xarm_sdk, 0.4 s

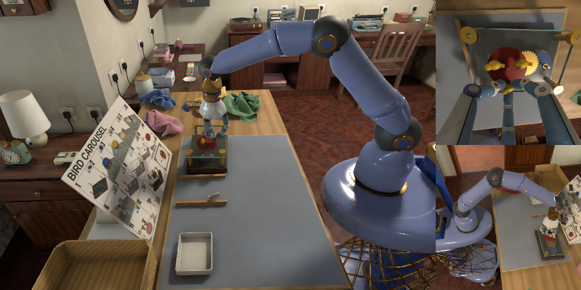R 570 -189 126, -1 -8 -100, -54 -84 7, 13, tips 0 -14 146, 13 8 146, -12 7 147. Base. Camera 557 602 648, 0 -81 -58, -100 2 -3
arm.set_servo_cartesian([570.1, -189.2, 125.6, 175.9, -2.0, -32.4])
arm.set_gripper_position(77)
arm.move_thumb(0.0, -13.8, 146.0)
arm.move_index(13.1, 8.0, 146.3)
arm.move_middle(-12.3, 7.1, 146.7)
base.move(0.0, 0.0, 0.0)

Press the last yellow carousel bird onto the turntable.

arm.set_servo_cartesian([570.0, -188.4, 119.1, 175.8, -1.8, -31.9])
arm.set_gripper_position(0)
arm.move_thumb(0.0, -7.0, 143.5)
arm.move_index(2.3, 3.8, 141.3)
arm.move_middle(-1.8, 1.4, 141.1)
base.move(0.0, 0.2, 0.0)
